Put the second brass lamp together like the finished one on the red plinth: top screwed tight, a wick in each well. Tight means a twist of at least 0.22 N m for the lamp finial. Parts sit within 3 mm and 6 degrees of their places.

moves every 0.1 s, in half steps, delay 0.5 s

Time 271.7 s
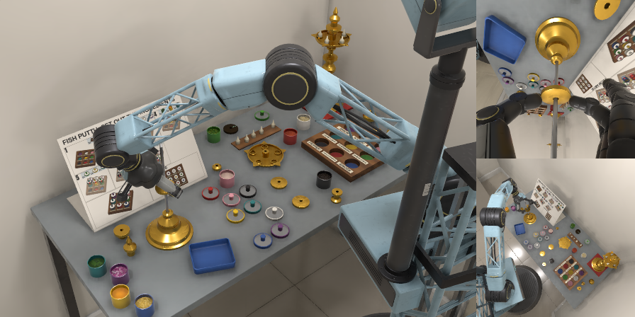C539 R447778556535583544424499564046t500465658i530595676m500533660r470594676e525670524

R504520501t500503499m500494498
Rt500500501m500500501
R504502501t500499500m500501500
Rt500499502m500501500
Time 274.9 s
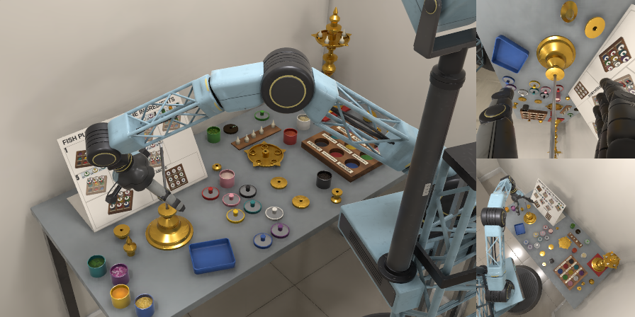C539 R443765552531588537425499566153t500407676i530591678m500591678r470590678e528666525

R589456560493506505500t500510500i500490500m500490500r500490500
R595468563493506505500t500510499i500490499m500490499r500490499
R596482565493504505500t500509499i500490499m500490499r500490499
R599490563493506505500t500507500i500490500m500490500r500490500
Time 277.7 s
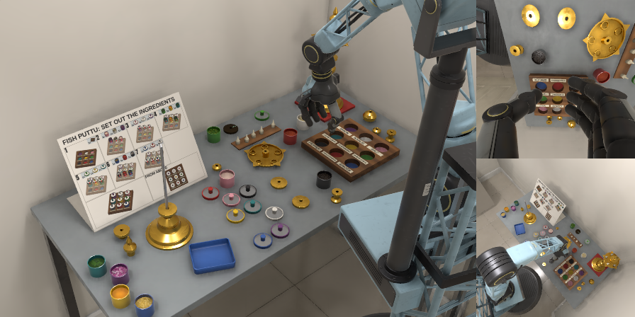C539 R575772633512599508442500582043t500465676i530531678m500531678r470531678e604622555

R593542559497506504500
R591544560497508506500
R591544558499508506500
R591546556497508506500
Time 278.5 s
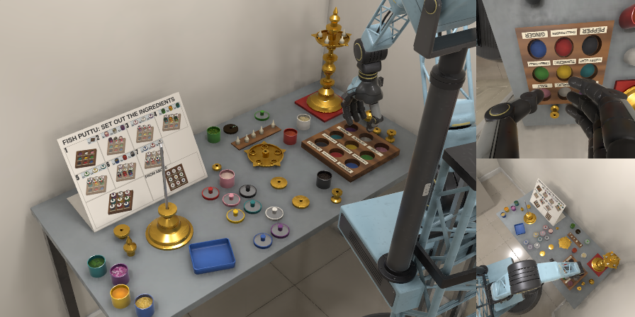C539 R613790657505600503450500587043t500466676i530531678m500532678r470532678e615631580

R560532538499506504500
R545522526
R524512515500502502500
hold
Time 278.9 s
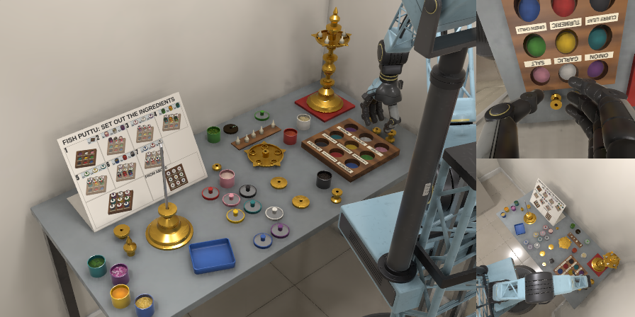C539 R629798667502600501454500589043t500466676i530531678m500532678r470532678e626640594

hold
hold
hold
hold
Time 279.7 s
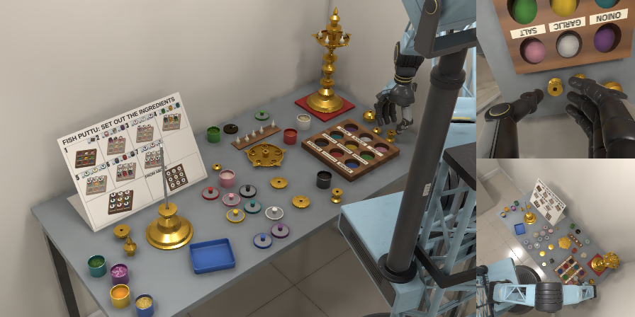C539 R639804673500600500457500590043t500466676i530531678m500532678r470532678e633645600

R500514500t500504500i500495500m500495500r500495500
Rt500504500i500495500m500495500r500495500
Rt500504500i500495500m500501500r500495500
Rt500504500i500495500r500495500
Rt500499500i500495500m500502500r500495500
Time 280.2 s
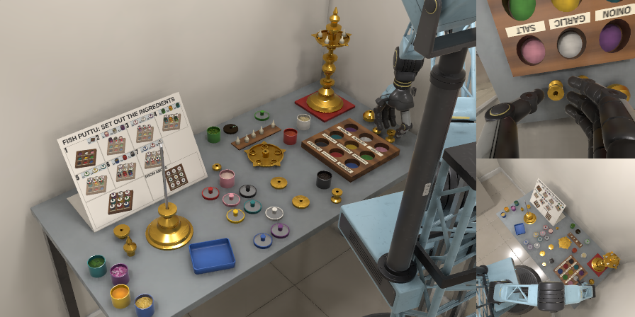C539 R639809673500600499456501590039t500468676i530529678m500529678r470529678e633649604

Ri500495500r500495500
Ri500495500r500495500
Ri500495500r500495500
Ri500495500r500495500
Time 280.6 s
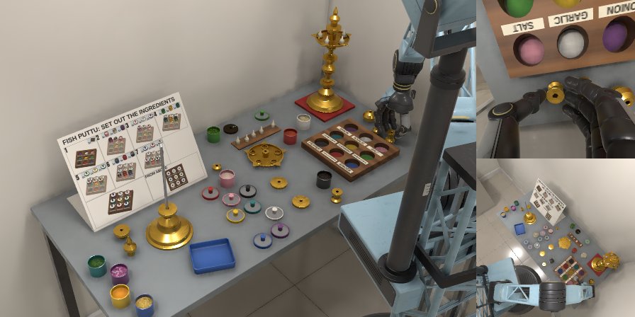C539 R639811673500600500456500590033t500472676i530523678m500527678r470523678e633649604

Rt500502500i500499500m500499500r500499500
Rt500509498i500498499m500495499r500498499
Rt500502500i500498500m500498500r500498500
Ri500500501m500499500r500500501
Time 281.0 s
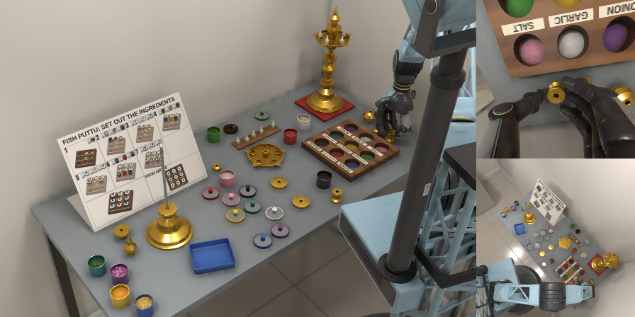C539 R639811673500600500456500590035t500470676i530516678m500528678r470517678e633649604

Rt500504499i500498499m500496499r500498499
Rt500511497i500495498m500493498r500495498
Rt500515495i500493497m500491498r500493497
R500492498t500513496
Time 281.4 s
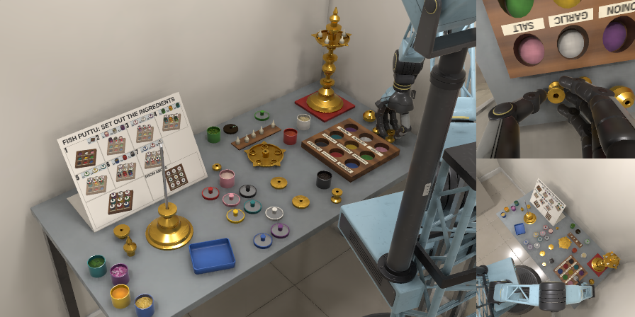C539 R639811673500600500456500590031t500473675i530514678m500527678r470514678e633649604

R500474498t500512496i500495499m500488497r500495499
R493452495500498500500m500485496
R475428489500496500500m500484496
R453418476500492500500i500498500r500498500
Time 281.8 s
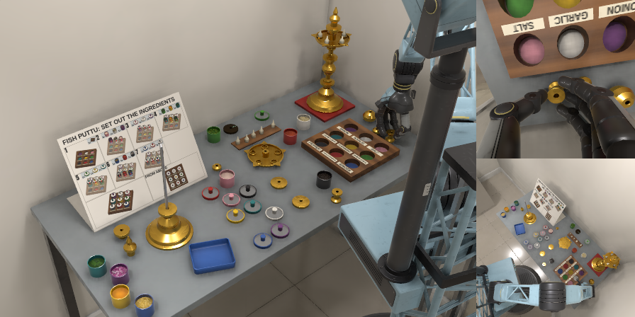C539 R639811673500600500456500590030t500475675i530511677m500528678r470511677e633649604

R432424463500492500500m500483495
R417436453500492500500
R410446448500492500500
R408448446498490500500
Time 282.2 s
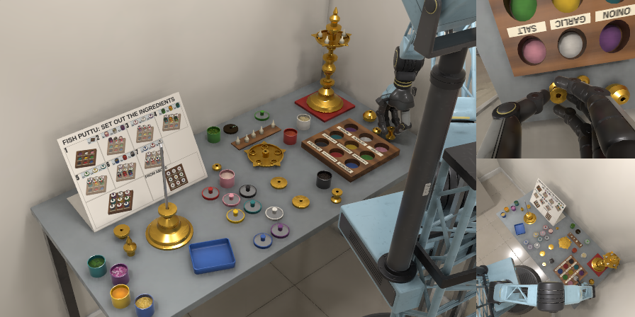C539 R638804672500600500456500590029t500478674i530505675m500530679r470505675e632644599

R410452446498490500500
R408456446498492500500
R406458445498492500500
R405458443498492500500
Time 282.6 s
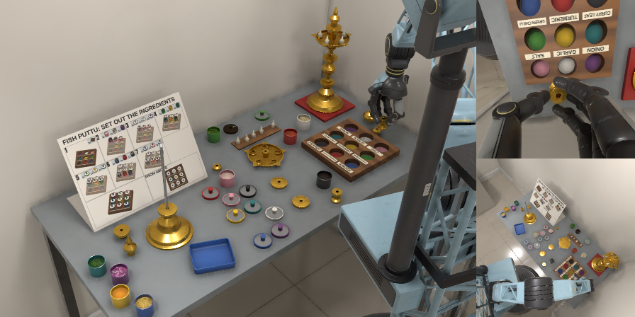C539 R621788663500600501450499587028t500478674i530504675m500530679r470504675e625634585

R406458445500492502500
R407460443500492502500
R406462445498492500500
R404464445498492500500
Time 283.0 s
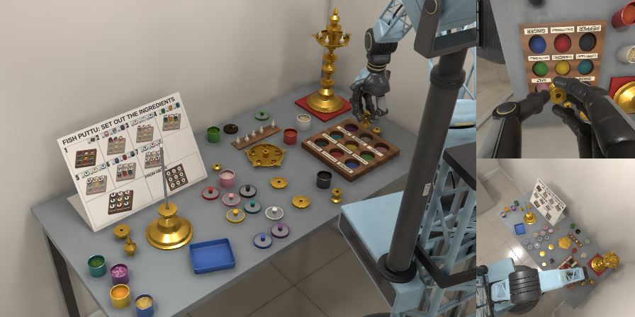C539 R602779652500600500445500583028t500478674i530504675m500530679r470504675e619627573

R405464443498492500500
R405462441500492502500
R405464443498494502500
R404464445498494502500t500510497m500482494
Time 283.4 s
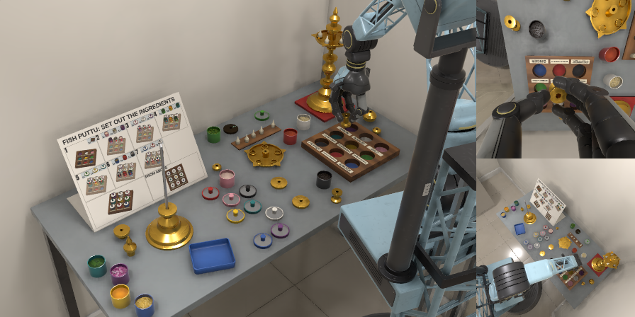C539 R585772642500600501441499581028t500478674i530504675m500530679r470504675e614623562

R405464443498492500500
R405462443500492500500
R405462443500494500500
R406464445500494502500
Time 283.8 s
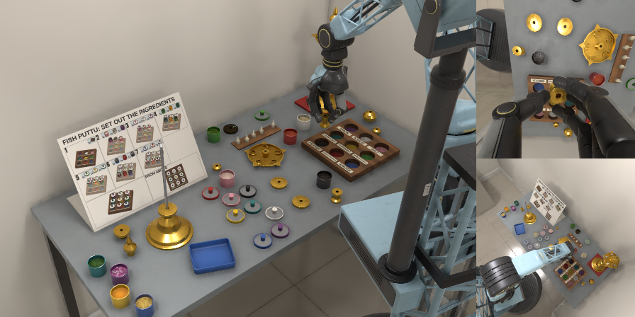C539 R565764630500600501436500577028t500478674i530504675m500530679r470504675e610620554

R404464445498494502500
R407464443498494500500
R404464445500494500500
R404462445500494502500
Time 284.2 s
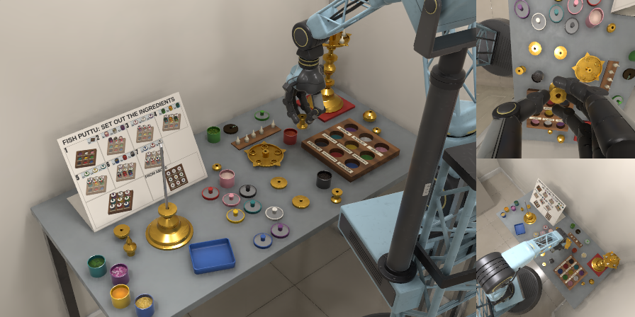C539 R543756617501600501433500574028t500478675i530504675m500529679r470504675e607619549

R405462443
R404462445498496500500
R404464445500494500500
R404462445
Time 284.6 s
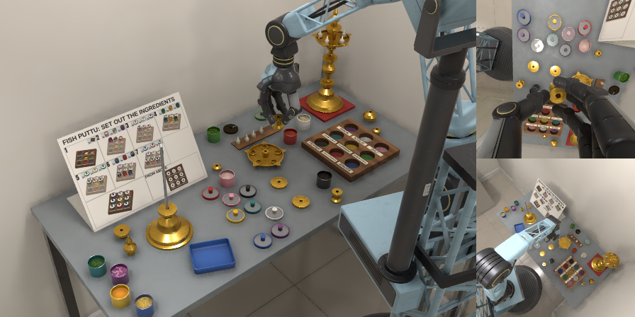C539 R524749606501600500429500571028t500478675i530504675m500529679r470504675e602620547

R407462443500496502500
R406462445498496502500
R404462445498496500500
R404462445500496500500
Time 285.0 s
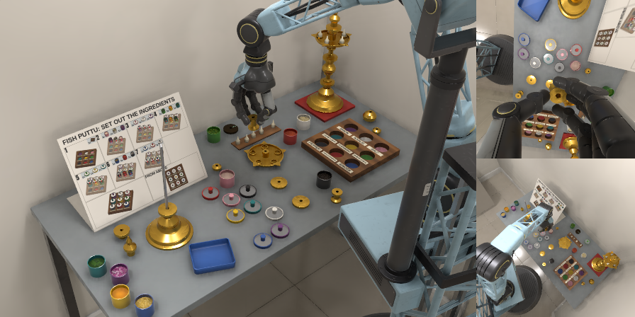C539 R504741595501600500427500568028t500478675i530504675m500529679r470504675e595621546

R404462445
R406462445500496502500
R406462445
R408462448
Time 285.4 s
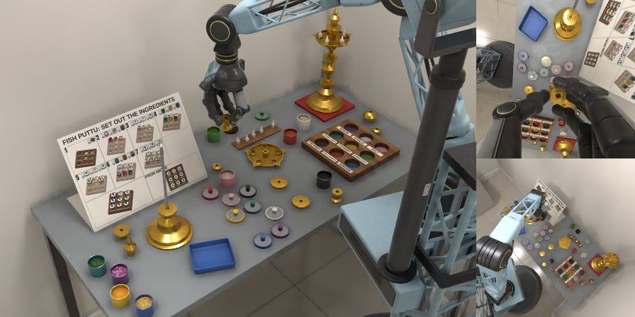C539 R487734585500600500425500567028t500478675i530504675m500529679r470504675e586625547

R414464450500498500500
R427470458
R446478469
R464486479500498502500
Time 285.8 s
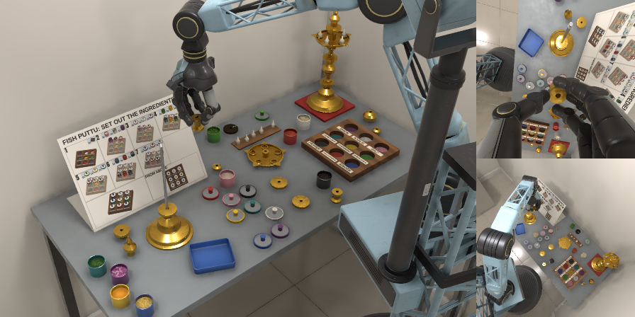C539 R465725573500600500424500565028t500478675i530504675m500529679r470504675e574630547

R485492490
hold
R502498502
hold
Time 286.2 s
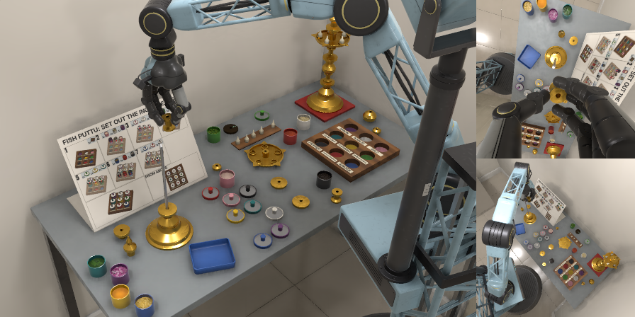C539 R450719565501600500423501564028t500478675i530504675m500529679r470504675e562637546

hold
R508508483503500506500
R512516467505500511500
R515518462505500511500t500510497m500481494
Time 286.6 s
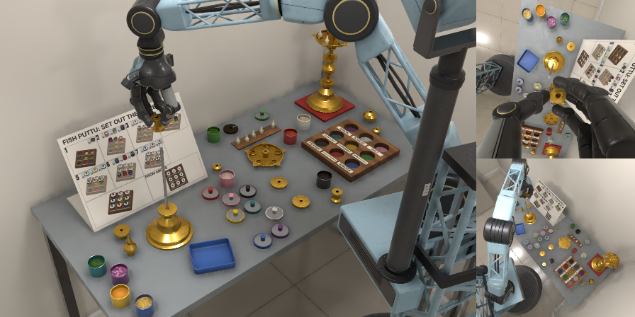C539 R447718563500600500423500564028t500478675i530504675m500529679r470504675e560638546

R510518473503500508500
R506520487
R505518495
R502516498
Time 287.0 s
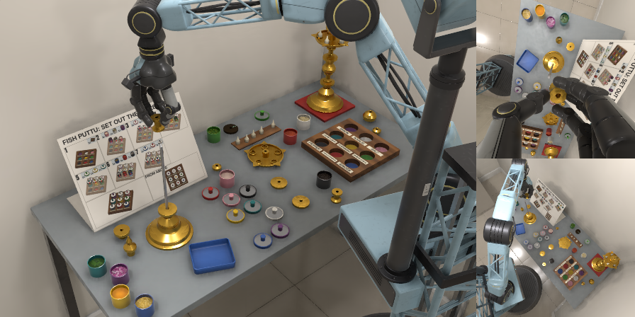C539 R447719561498600501423498564028t500478675i530504675m500529679r470504675e564635544

R500520500
R500526500502502500500
R500538500506502497500
R500544498511500491500
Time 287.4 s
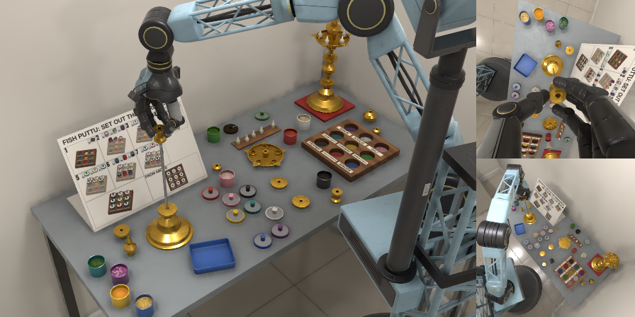C539 R449724556493600503423493563028t500477675i530504675m500529679r470504675e567633542

R499546494518500486500
R499546494522502483500
R499546494525502481500
R499546496525502479500
